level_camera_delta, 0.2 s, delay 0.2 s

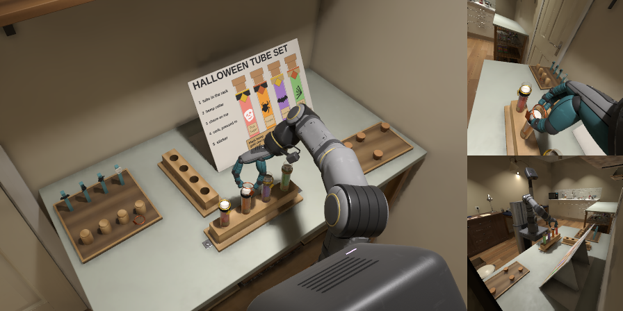R 37 789 621, -11 93 -36, -98 -4 19, 26, tips 13 19 104, 20 58 106, 6 57 106. Base. Camera 960, 0 74 67, 100 0 0

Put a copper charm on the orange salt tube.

R499500497503501500485t500505499i500497499m500497499 B500500500
